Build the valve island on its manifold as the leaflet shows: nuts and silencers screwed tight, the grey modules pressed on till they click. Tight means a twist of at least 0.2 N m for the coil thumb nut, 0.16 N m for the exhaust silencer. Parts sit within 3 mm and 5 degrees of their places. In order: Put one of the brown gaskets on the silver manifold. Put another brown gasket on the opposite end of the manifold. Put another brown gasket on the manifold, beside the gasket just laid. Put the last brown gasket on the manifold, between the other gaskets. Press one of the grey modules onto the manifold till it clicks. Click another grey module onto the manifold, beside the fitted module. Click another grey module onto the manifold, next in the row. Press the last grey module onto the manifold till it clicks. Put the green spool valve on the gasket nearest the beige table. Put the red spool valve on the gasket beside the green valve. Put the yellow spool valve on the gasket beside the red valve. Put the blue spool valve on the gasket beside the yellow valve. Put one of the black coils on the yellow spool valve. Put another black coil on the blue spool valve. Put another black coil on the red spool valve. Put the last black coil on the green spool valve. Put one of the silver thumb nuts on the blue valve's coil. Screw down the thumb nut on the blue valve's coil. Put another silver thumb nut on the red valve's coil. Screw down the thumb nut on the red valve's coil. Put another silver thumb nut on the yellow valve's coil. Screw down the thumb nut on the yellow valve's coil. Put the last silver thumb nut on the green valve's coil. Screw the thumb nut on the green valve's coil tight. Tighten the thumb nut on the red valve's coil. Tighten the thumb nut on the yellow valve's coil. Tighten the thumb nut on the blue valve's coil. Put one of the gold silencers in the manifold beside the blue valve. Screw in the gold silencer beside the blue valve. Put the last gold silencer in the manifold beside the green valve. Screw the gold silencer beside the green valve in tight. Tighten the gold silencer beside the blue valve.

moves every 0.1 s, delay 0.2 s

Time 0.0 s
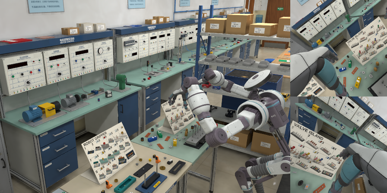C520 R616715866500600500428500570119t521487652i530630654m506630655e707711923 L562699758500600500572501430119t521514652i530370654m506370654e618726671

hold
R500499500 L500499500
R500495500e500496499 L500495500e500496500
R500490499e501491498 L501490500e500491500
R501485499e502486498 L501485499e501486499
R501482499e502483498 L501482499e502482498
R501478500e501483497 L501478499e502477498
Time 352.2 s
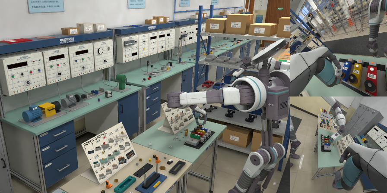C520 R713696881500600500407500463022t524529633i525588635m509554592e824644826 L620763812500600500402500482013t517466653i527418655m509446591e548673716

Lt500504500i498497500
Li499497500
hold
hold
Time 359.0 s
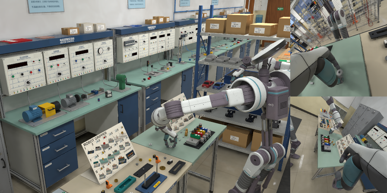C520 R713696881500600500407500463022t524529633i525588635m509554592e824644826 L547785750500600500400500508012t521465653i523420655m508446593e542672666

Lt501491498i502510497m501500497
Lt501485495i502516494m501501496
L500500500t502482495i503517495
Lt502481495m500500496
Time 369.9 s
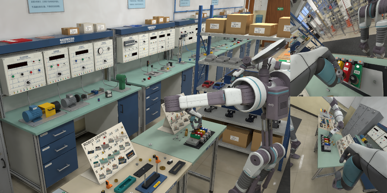C520 R713696881500600500407500463022t524529633i525588635m509554592e824644826 L605761791500600500402500482009t521464653i524424655m509445586e542671691

Lt497481497i504517495
Lt498481497i503518495
Lt500481497i501518495
Lt503482497i499518495
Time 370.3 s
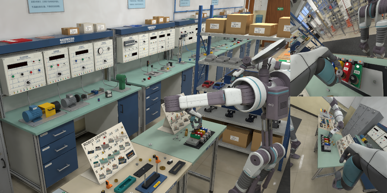C520 R713696881500600500407500463022t524529633i525588635m509554592e824644826 L605761791500600500402500482005t513461653i532426655m509445587e542671691

Lt497497500i503503499
Lt496500500i504500499
Lt495502500i504499499
L500501500t499504500i500497500
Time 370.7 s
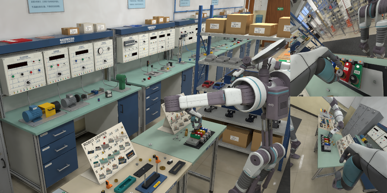C520 R713696881500600500407500463022t524529633i525588635m509554592e824644826 L605761791500600500402500482000t506457653i539429655m509445587e542671691

Lt506508500i493493500
Lt514510500i486491500
Lt517508500i484493500
Lt513502500i490498500
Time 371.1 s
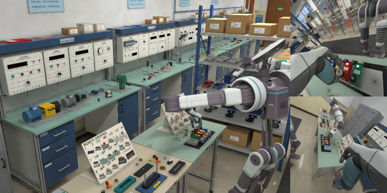C520 R713696881500600500407500463022t524529633i525588635m509554592e824644826 L605762791500600500402500482007t508462653i536424655m509445587e542671692

Lt507493499i497507499
Lt503485497i501515497
Lt502483496i502516496
Lt498485496i502515496
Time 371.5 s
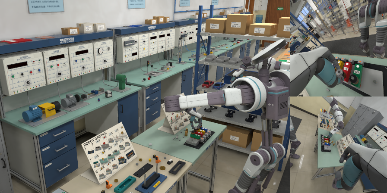C520 R713696881500600500407500463022t524529633i525588635m509554592e824644826 L605762791500600500402500482010t523464653i524423655m509445587e542671692

Lt497485496i503515495
Lt496484496i504516495
Lt497483496i505516495
Lt497482496i505516495
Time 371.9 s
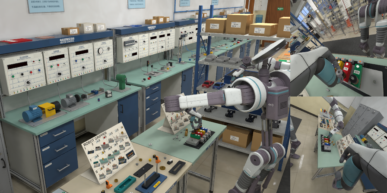C520 R713696881500600500407500463022t524529633i525588635m509554592e824644826 L605762791500600500402500482009t520464653i525424655m509445587e542671691

Lt498481497i504517495
Lt500481497i502518495
Lt502481497i500518495
hold
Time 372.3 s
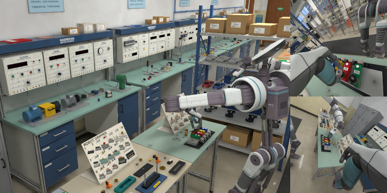C520 R713695881500600500407500463022t524529633i525588635m509554592e824644826 L605762791500600500402500482004t512460653i534427655m509445587e542671691

Lt496498500i503501500
Lt494501500i504499500
Lt496503500i503497500
Lt503507500i497494500
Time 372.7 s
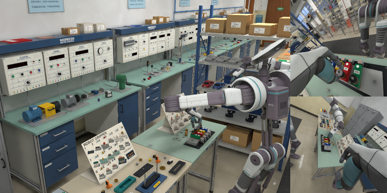C520 R713696881500600500407500463022t524529633i525588635m509554592e824644826 L605762791500600500402500482000t506456653i539430655m509445587e542671691

Lt512510500i489491500
Lt517509500i484492500
Lt515505500i487496500
Lt508497499i493504499
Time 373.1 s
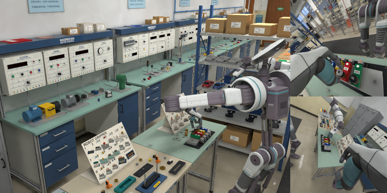C520 R713696881500600500407500463022t524529633i525588635m509554592e824644826 L605762791500600500402500482012t515466653i530421655m509445587e542671692

Lt504488498i499512498
Lt502483496i502516496
Lt498485497i503516496
Lt497485496
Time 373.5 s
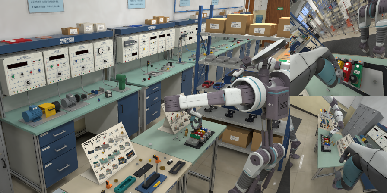C520 R713696881500600500407500463022t524529633i525588635m509554592e824644826 L605762791500600500402500482009t523464653i524423655m509445587e542671692

Lt497484496i504515495
Lt497483496i504516495
Lt498482497i505516495
Lt499481497i504517495
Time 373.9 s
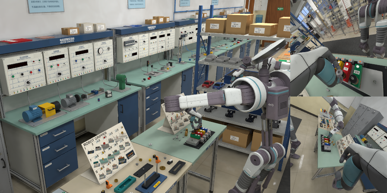C520 R713696881500600500407500463022t524529633i525588635m509554592e824644826 L605762791500600500402500482008t518463653i526424655m509445587e542671691

Lt500481497i503517495
Lt501481497i501518495
Lt503482497
Lt496497500i502503500
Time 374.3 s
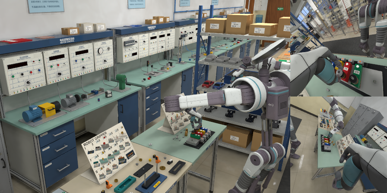C520 R713695881500600500407500463022t524529633i525588635m509554592e824644826 L605762791500600500402500482002t510459653i535427655m509445587e542671691

Lt495501500i503499500
Lt496502500i504498499
Lt501505500i500496499
Lt508509500i492492500
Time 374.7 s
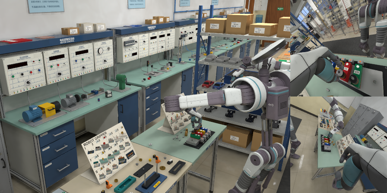C520 R713696881500600500407500463022t524529633i525588635m509554592e824644826 L605762791500600500402500482000t504457653i541429655m509445587e542671692

Lt515510500i485491500
Lt517507500i485493500
Lt511501499i491500499
Lt505491498i497509498
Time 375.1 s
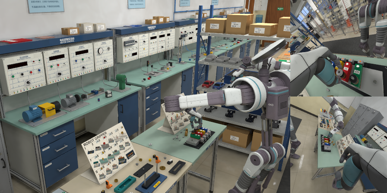C520 R713696881500600500407500463022t524529633i525588635m509554592e824644826 L605762791500600500402500482013t515466653i530420655m509445587e542671692

Lt502485497i501516497
Lt498484497i502516497
hold
Lt497485496i503515495
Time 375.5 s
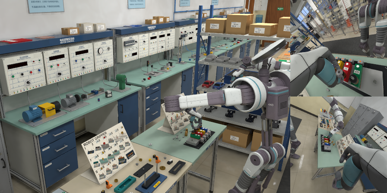C520 R713696881500600500407500463022t524529633i525588635m509554592e824644826 L605762791500600500402500482009t523464653i524423654m509445587e542671692

Lt497484496i504515495
Lt497482496i505516495
Lt498481496i506516495
Lt499481496i505517495
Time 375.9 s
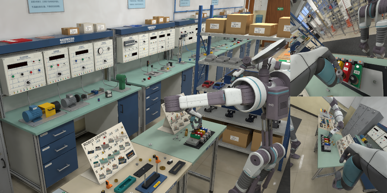C520 R713696881500600500407500463022t524529633i525588635m509554592e824644826 L605762791500600500402500482008t518463653i526424655m509445587e542671691

Lt500481497i502518495
Lt502481497i499518495
Lt496496500i503504500
Lt496499500i504501500
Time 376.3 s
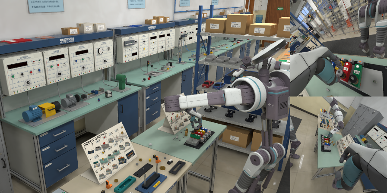C520 R713696881500600500407500463022t524529633i525588635m509554592e824644826 L605762791500600500402500482001t509458653i536428655m509445587e542671691

Lt495501500i505499499
Lt498503500i502497499
Lt505507500i496493500
Lt513509500i487491500
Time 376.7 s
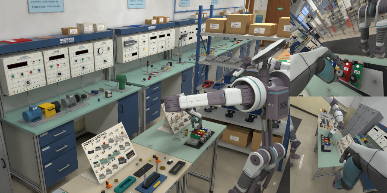C520 R713696881500600500407500463022t524529633i525588635m509554592e824644826 L605762791500600500402500482001t503458653i541429654m509445587e542671692

Lt517508500i483492500
Lt514504500i488497500
Lt508496499i495505499
Lt503487497i500514497
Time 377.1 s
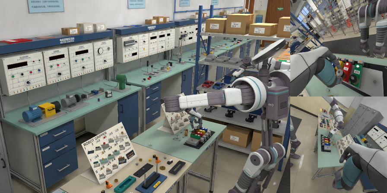C520 R713695881500600500407500463022t524529633i525588635m509554592e824644826 L605762791500600500402500482014t519467653i526419655m509445587e542671692

Lt501483496i502517496
Lt498485496
Lt497485497i503515496
Lt496484496i504515495
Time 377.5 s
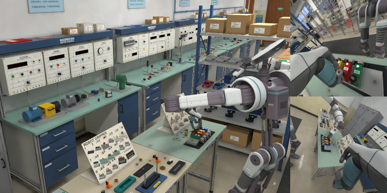C520 R713696881500600500407500463022t524529633i525588635m509554592e824644826 L605762791500600500402500482009t523464653i524424654m509445587e542671692

Lt497483496i505516495
Lt497482496i505516495
Lt498481497i504517495
Lt500481497i503517495
